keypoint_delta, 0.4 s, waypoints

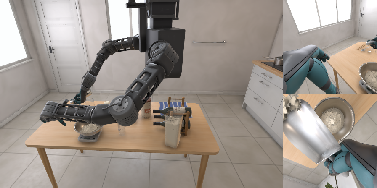R -524 568 1075, -95 32 -3, 32 93 -21, 0, tips 17 52 121, 25 53 126, 5 40 119, -10 43 56. L -499 539 775, 4 89 46, 92 14 -36, 96, tips 15 12 123, 21 -106 124, 4 -106 125, -13 -107 122. Base. Camera 889, -1 44 90, 100 2 0

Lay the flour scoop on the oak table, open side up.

R505436575507522496511522506t511523486i492474486m500498499r500499500 L500500500 B500500500
